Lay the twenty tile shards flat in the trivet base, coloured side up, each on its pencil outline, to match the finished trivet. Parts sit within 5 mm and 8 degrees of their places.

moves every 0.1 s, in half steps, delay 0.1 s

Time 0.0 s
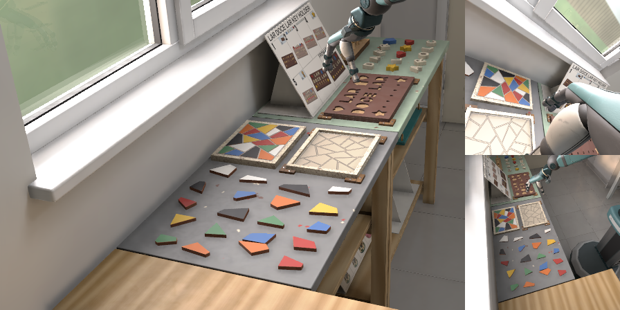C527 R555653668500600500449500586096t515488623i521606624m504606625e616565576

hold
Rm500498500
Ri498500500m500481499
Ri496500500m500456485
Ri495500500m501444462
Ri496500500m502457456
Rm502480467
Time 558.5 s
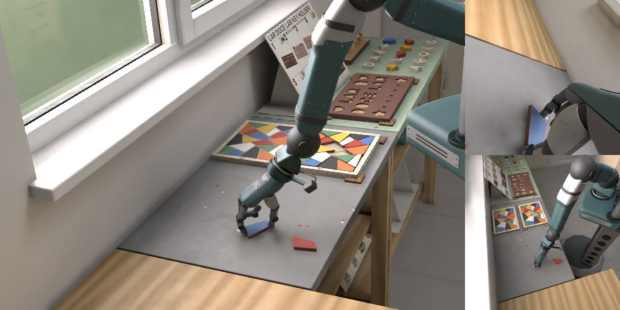C527 R494715587496599515402500480033t515514625i515580626m507543573e557581589

hold
hold
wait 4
R501500502496504498500
R501500502493510498500
R500500503489516499500
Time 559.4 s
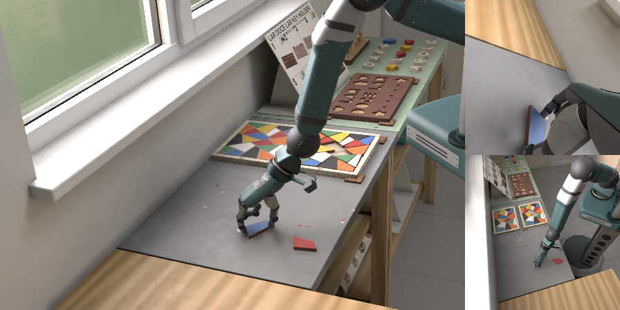C527 R494715587497599514402500481032t515514625i515579626m507543570e557581589

R498500504486522499500
R498500504483524499500
R500500503483524499500
R501498504482526500500
R501498504482526500500
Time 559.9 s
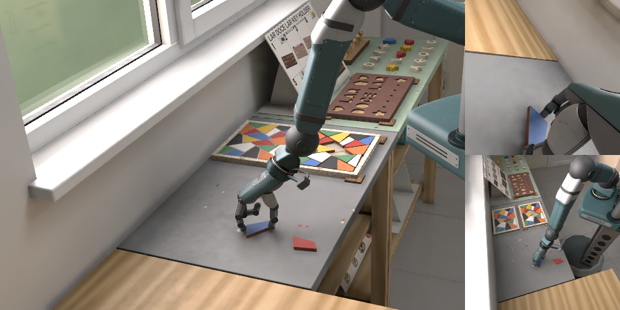C527 R494715587500600501400500500032t514514625i515579626m507543570e557581590

R501500504481526503500
R501500504483526504500
R501500504483524504500
R503500503484522503500
R503500503487516503500
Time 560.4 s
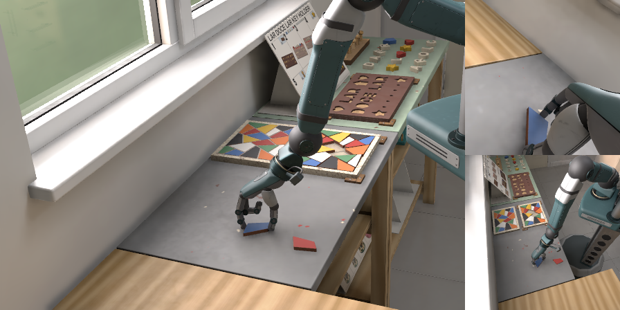C527 R494715588496599484403500525032t514514625i515579626m507543570e557582592

R501500502491512502500
R501500502494506502500
R501500502498502501500
hold
R500500500
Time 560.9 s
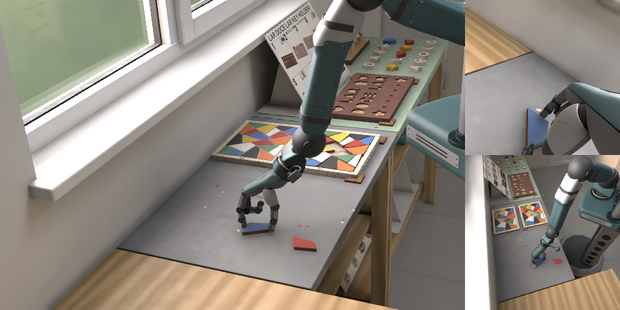C527 R494715588492597477406500534032t514514625i515579626m507543570e557582592

hold
R500498500
R500496500
R500492500
R502488499
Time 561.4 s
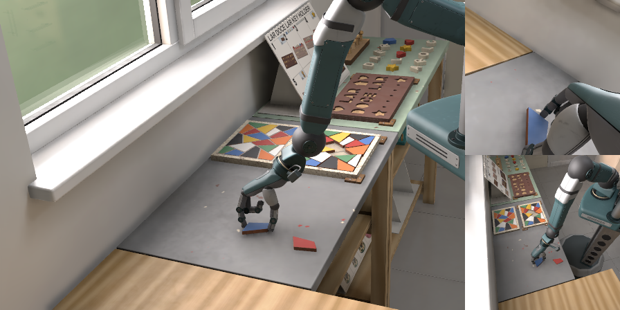C527 R494714588492597477406500534032t514514625i515579626m507543570e557582592

hold
R500496500
hold
hold
R500504500
R500510500
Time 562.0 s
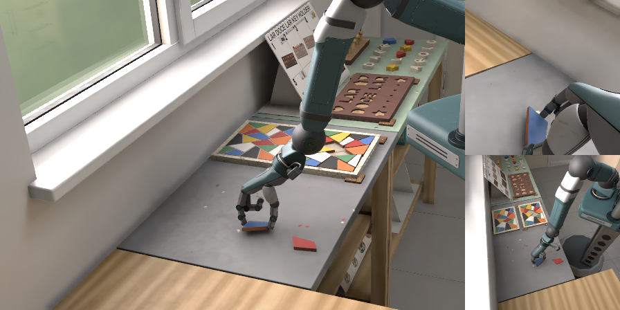C527 R494713588492597477406500534032t514514625i515579626m507543570e557580592

R500510500
R500508500
Rt500501500i500499500
Rt500499500i500501500
Rt500496500i500503500
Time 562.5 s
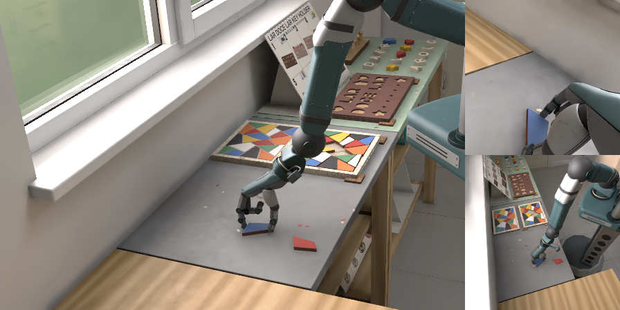C527 R494715588492597477406500534032t515514625i515580626m507543570e557582592

Ri500503500
hold
Rt500505500i500495500m500500504
Ri500496500
Ri500495500
Rt500501500i500498500
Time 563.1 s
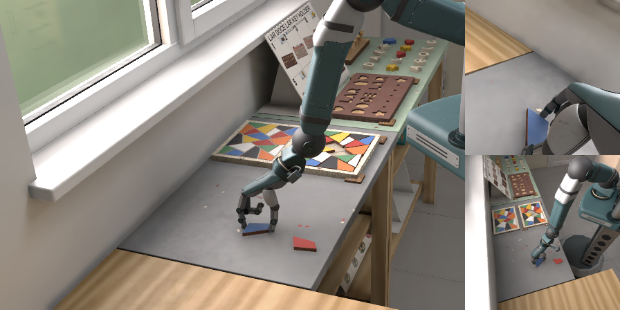C527 R494715588492597477406500534033t515513625i515579626m507543574e557582592

Rt501502499i501496499m500500499
Rm500500497
Rt501503500
Rt500504500i500497500m500500497
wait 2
R500498500
R500496500
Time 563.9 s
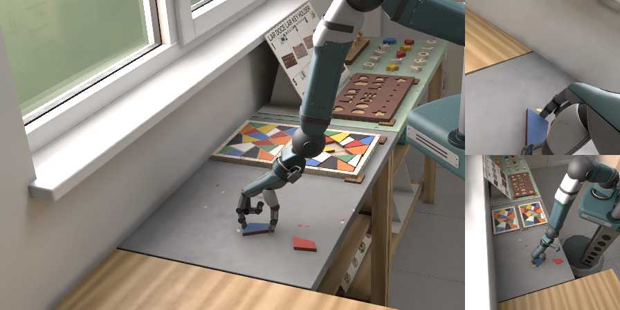C527 R494715588492597477406500534033t515513624i515578625m507543570e556582592

R501490502
R501486502
hold
R500496500
hold
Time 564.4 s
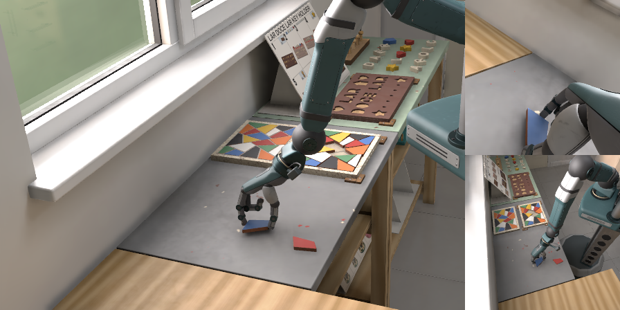C527 R494713588492597477406500534033t515513624i515578625m507543570e557580592

hold
R502492499
R501486502
R507482508500502500500
R510482515
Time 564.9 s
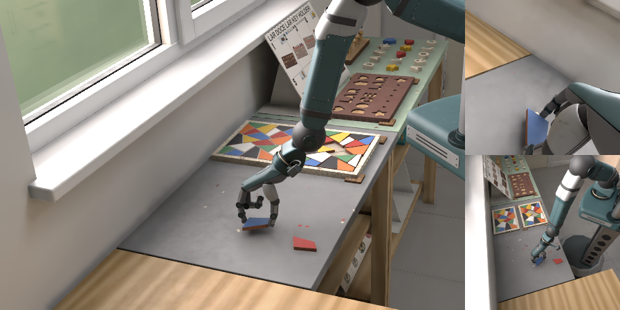C527 R494711588492597477406500534033t515513624i515578625m507543570e558579592

R514484522500504500500
R518488530500508500500
R521490537500508500500
R527492543500510500500
R529494549500512500500
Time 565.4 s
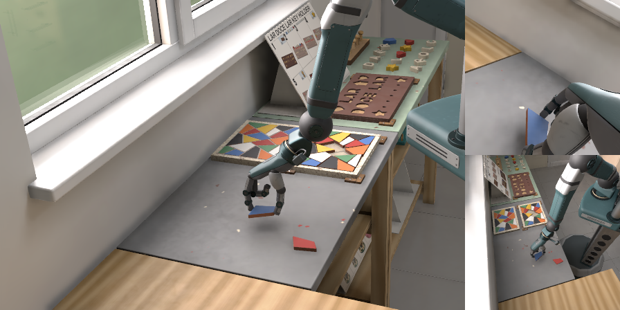C527 R499707596490597478408500540033t515513624i515578625m507543570e561575596

R530496553500512500500
R534498555500514500500
R534498558500514500500
R535498559500514500500
R537498561500516500500
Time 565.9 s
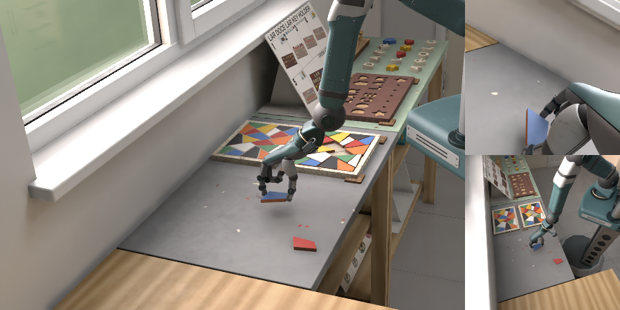C527 R508707610487597479414500551033t515513624i515578625m507543570e564572604

R534498563500516500500
R535498562500516500500
R534498561500516500500
R537500561500516500500
R537500561500516500500
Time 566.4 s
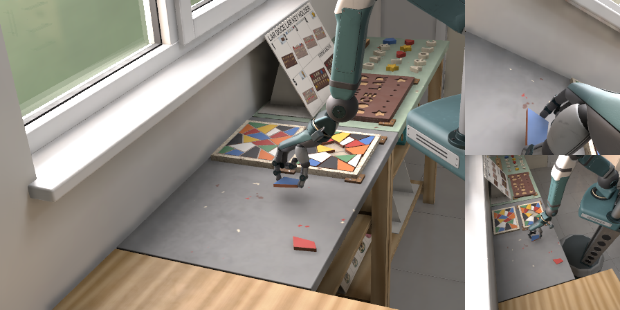C527 R517706626484597481423500564033t515513624i515578625m507543570e568571613

R534500561500516500500
R535500559500516500500
R537500561500516500500
R537498561500518500500
R537498561500518500500
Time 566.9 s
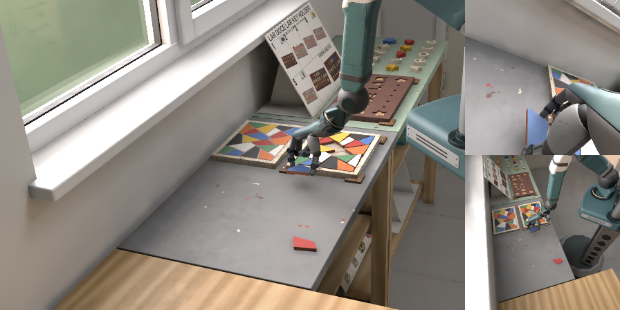C527 R526706642481597483434500575032t515513624i515578625m507543570e573570622

R537500561500516500500
R538500559502516499500
R538500559500516500500
R537500561500518500500
R538500562500518500500
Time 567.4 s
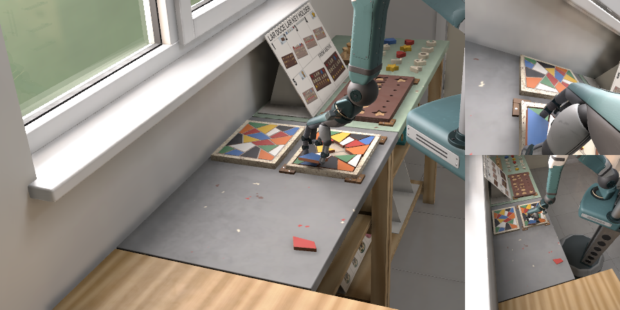C527 R536706658478597486447500585032t515513624i515578625m507543570e579570631

R537500561500516500500
R534500558500516500500
R534502555500514500500
R533502551502512499500
R529502546500512500500
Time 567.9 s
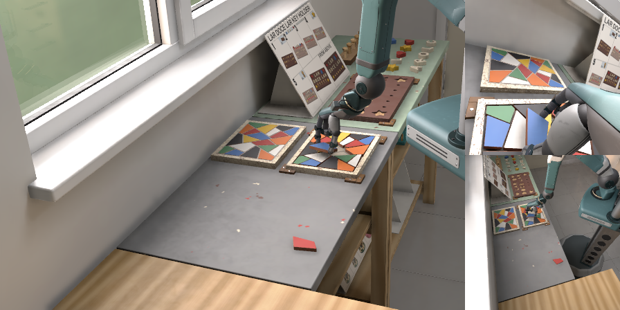C527 R545706673476597489460500592032t515513624i515578625m507543570e585571638

R527502540501512502500
R526502536501510502500
R522502531500508500500
R518504527500506500500
R511506519502504499500
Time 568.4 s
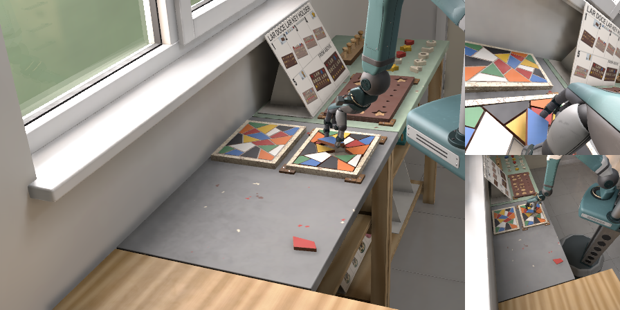C527 R551707682475596492469500595032t515513624i515578625m507543570e589572643

R508508512
R504506505
hold
hold
R501500502
R501504502500502500500
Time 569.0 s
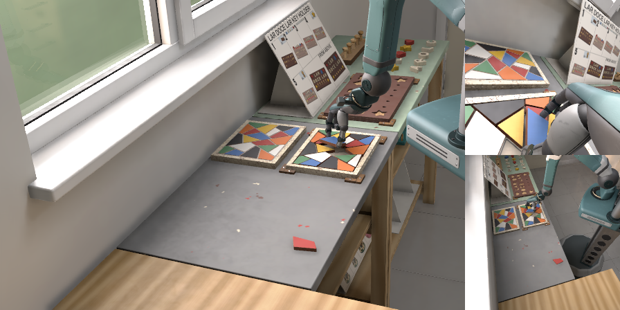C527 R552709685475597492470500595032t515513624i515578625m507543570e590573645

R500508500500502503500
R500508500
R500506500
hold
hold
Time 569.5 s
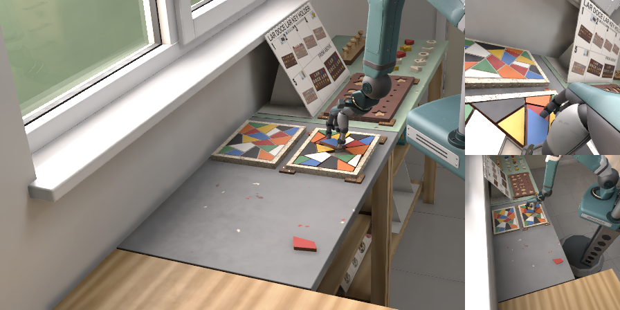C527 R552710685474596493471499596032t515513624i515578625m507543570e589575646

hold
Rt500502500i500498500
Rt500501500i500499500
Rt500498500i500502500
Rt500495500i500504500
Rt500492500i500509500m500500501
Rt500494500i500507500m500500503
Rt500497500
Rm500500503
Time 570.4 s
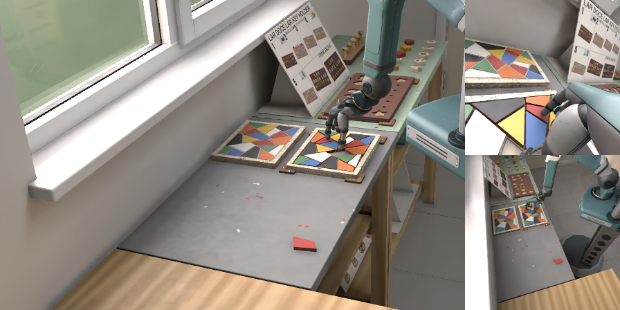C527 R552710685474596493471499596043t515507624i515586625m507543571e589575646

hold
hold
R500496500
R500490500
R502482499
R502474499
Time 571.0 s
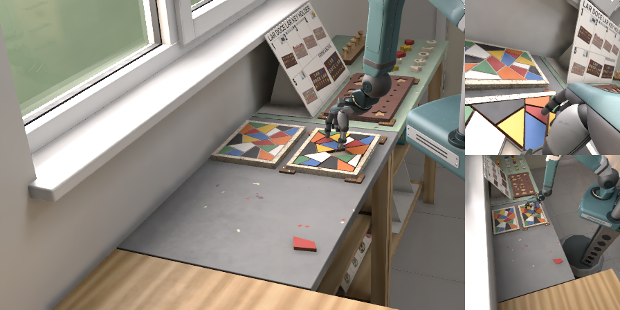C527 R552709685474596493471499596044t515506624i515587625m507543574e590574646

R500470500
R500470500
R500476500
R501486502
R500494500
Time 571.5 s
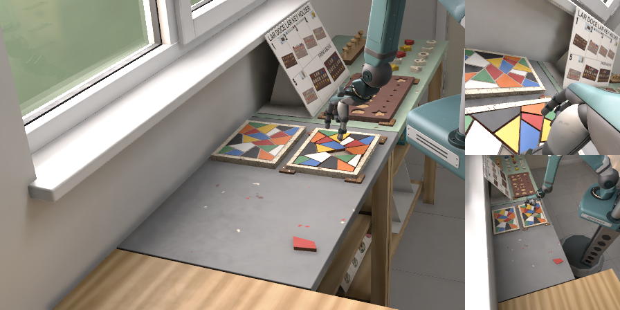C527 R552702685474596493471499596044t515506624i515587625m507543574e592568642

R500498500
hold
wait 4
R500502500e492498509
Re488496516
Re486496517
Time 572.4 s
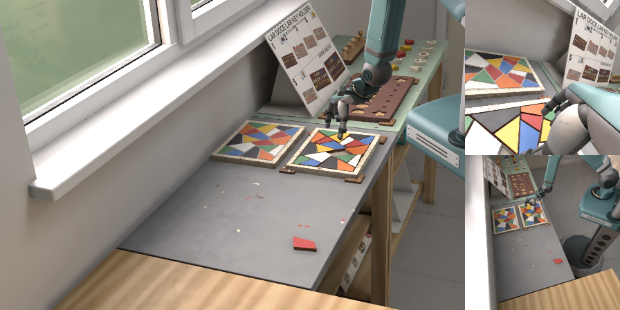C527 R552701685474596493471499596044t515506624i515587625m507543574e592567642

Re489496515
Re489494515
Re489494515
Re488494516
Re488494516
Re488494516
Re488494516
Re488494516
Re488494516
Re488494516
Re488494516
Re488494516
Re488494516
Re488494516
Re488494516
Re488494516
Re488494516
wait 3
R500492500e500492500
R500480500e500480500
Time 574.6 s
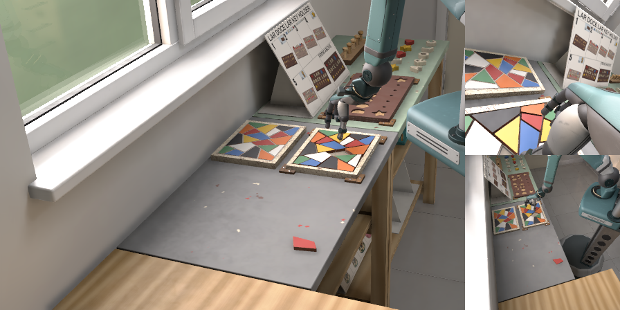C527 R552702685474596493471499596044t515506624i515587625m507543574e592567643

R500468500e500468500
R500458500e502458499
R500448500e503450495
R502450499e505450496
R502456499e502456499
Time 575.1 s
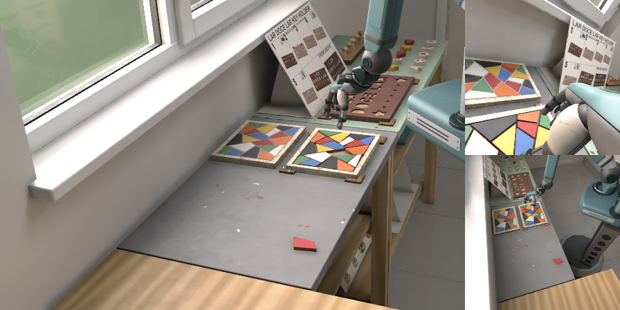C527 R552692685474596493471499596044t515506624i515587625m507543574e592558642

R500460500e500460500
R498460501e500460500
R500460500e500460500
R500460500e500460500
R501460502e500460500
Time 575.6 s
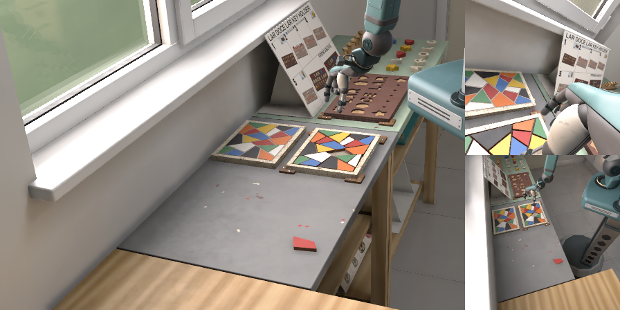C527 R552680685474596493471499596044t515506624i515587625m507543574e592546642

R501464502e498462501
R500462500e498462501
R500460500e500460500
R500462500e498462501
R500470500e495468507
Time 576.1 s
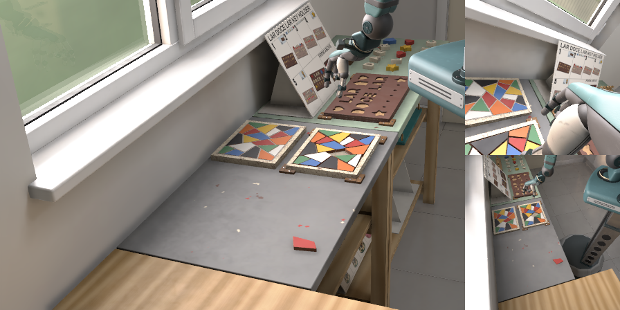C527 R552669685474596493471499596044t515506624i515587625m507543574e592535642

R500484500e495482507
hold
hold
hold
hold
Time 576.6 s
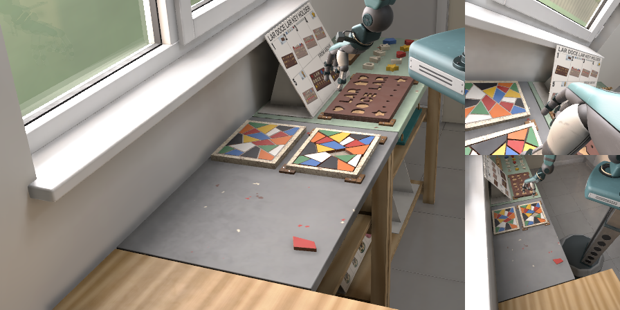C527 R552666685474596493471499596044t515506624i515587625m507543574e592531643

hold
R495504485500496500500t500511500i500488500
R489510469500494500500
R486518454502488499500t500511500i500488500
R482522439503484497500t500508500
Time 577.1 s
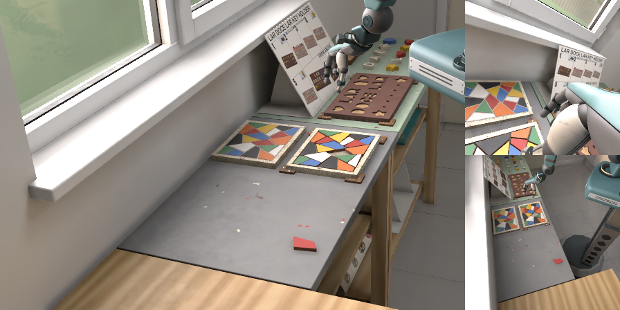C527 R551666682474596492468499595033t515513625i515579626m507543574e590532642

R476526426503478497500t500501500i500496500
R472530413505474496500t501513498i502484497m500500498
R471530411507470496500t500501500i500497500m500500501
R471528411509468495500t501515497i501487497m500500499
R473524414509466495500t500497500i499508501m500500502
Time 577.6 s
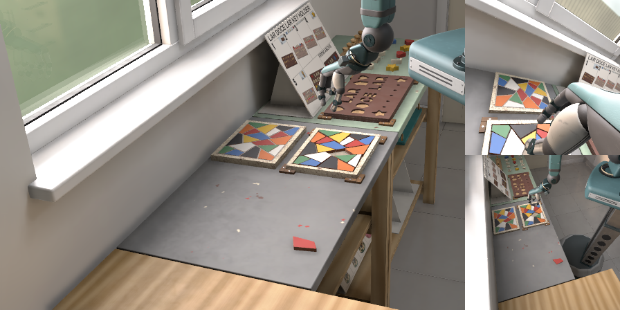C527 R545674662479598492448496586014t515525624i516564624m507543573e580537638

R476522417509468495500
R477522422510468496500
R478520426510468496500t500496501
R481518429510468496500
R481518432510468496500
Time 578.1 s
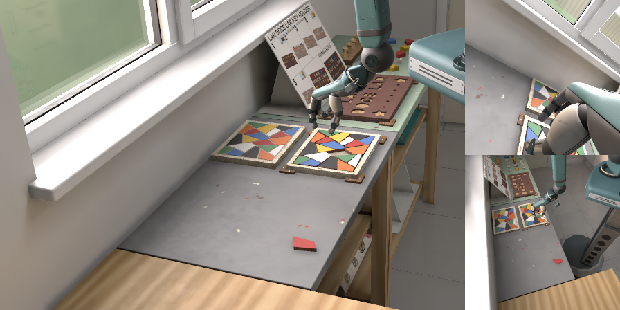C527 R539680641486599496424492565020t515522624i515572625m507543575e568543629

R482518436513468497500
R483516438513468497500
R485516437511468498500
R483516438511468498500
R486516441513468499500
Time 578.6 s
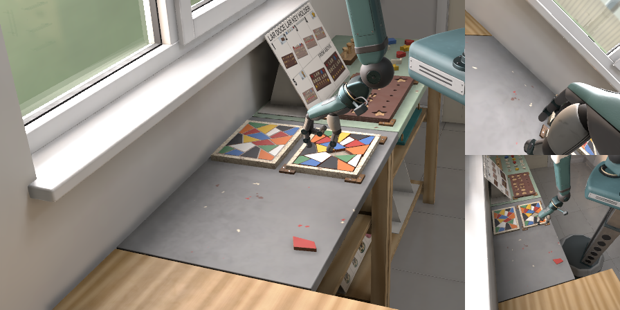C527 R535685624490599504408489538021t515521624i515572625m507543575e560548619

R487514442513468499500
R487514442513468499500
R488516444514468498500
R488514447514468501500
R488514447514470501500
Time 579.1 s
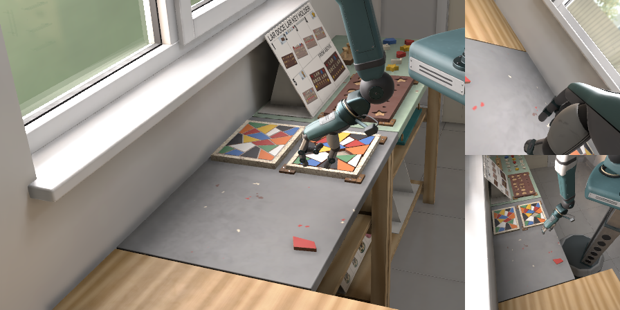C527 R531689610488598514401487507021t515521624i515572625m507543575e554554607

R491514447514470501500
R491514447515470503500
R491516450515470503500
R492516451517470501500
R492514451517470501500
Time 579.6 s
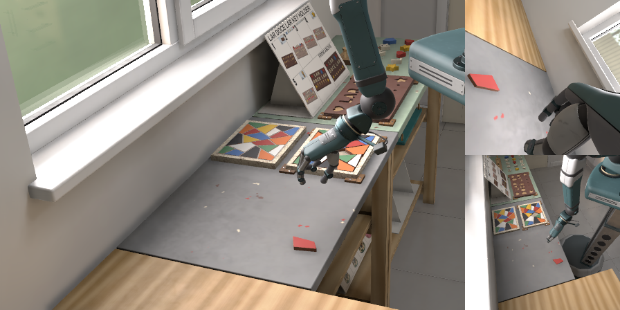C527 R528693596481595524404487477021t515521624i515572625m507543575e550559595

R492514451517470504500
R493516453517470504500
R493516453517470504500
R493516453517470504500
R496516456518472506500
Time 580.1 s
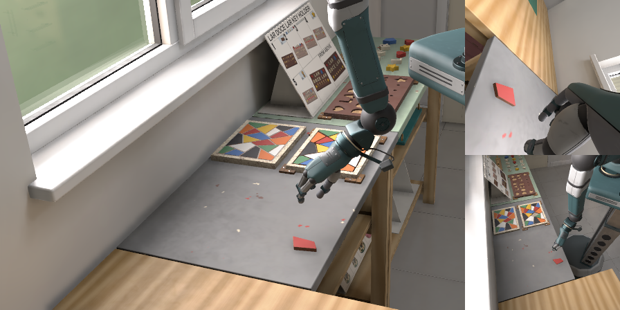C527 R526697584471590533415491448021t515521624i515572625m507543575e549564584

R495518457517472507500
R496520459518472506500
R495522457518472506500
R497524457517474507500
R496530461514476507500
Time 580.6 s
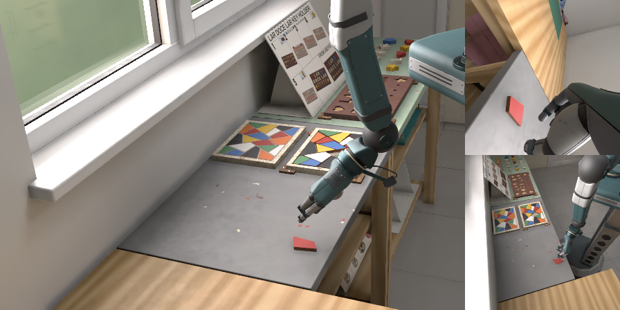C527 R524703573456582538432498426021t515521624i515572625m507543575e549571574

R497536466510482505500
R500536476505488503500
R501532486
R500518494
hold
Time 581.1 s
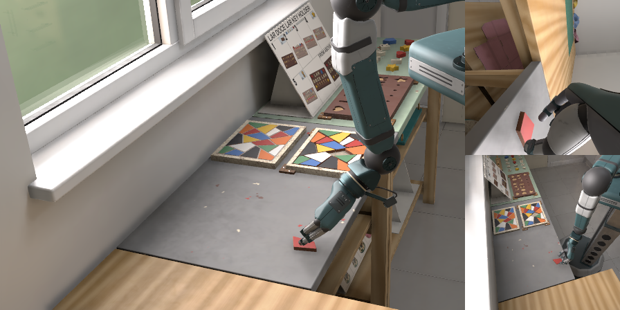C527 R523711566448576538444502417021t515521624i515572625m507543575e549581568

R502500499
hold
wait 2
R500504500
R499508498
R500510500
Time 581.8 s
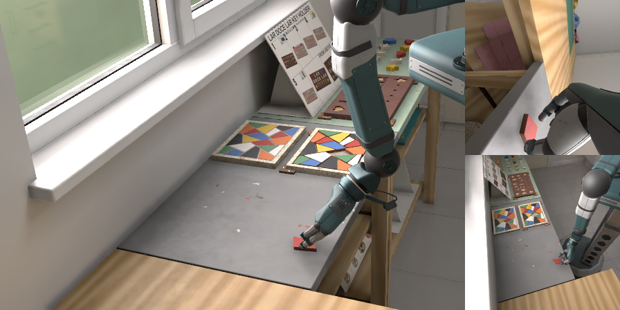C527 R522713566448576538444502417021t515521624i515572625m507543575e549582568

R502512499
R500510500
R500504500499500498500
R500500500495504494500
R496498498492510488500
